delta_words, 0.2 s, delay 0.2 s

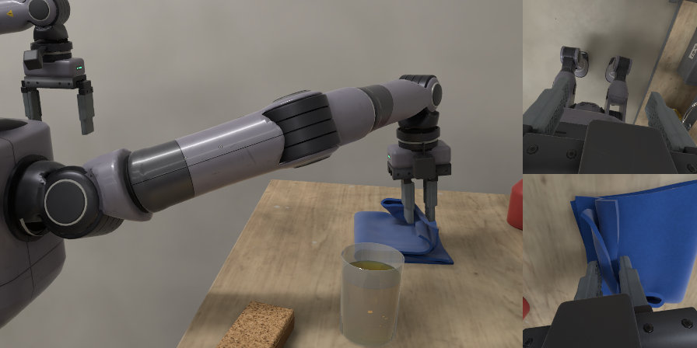R 273 367 880, 10 99 -1, -99 10 2, 25. L -371 239 995, 0 100 0, 98 0 -20, 94. Camera 426, 0 32 95, 100 0 0

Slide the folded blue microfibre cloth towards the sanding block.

R left 20 up 24 away 7 tipaway 1 cw 4 tipleft 5 open 40 L right 0
